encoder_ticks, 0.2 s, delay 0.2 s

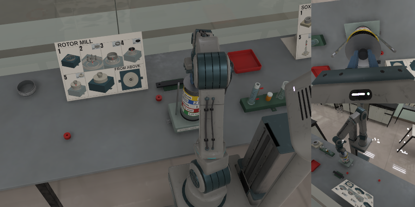R joints 79 14 -25 109 7 58 -17, -17 -430 264, 0 0 -100, 100 1 0, 25. Torso joints 529. Base. Camera 333 424 1238, -12 -61 -78, -98 20 0
2946,2206,1766,3294,2128,2711,1851,25,529,0,0,2048

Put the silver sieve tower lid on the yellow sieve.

2944,2201,1765,3313,2127,2696,1851,0,529,0,0,2048
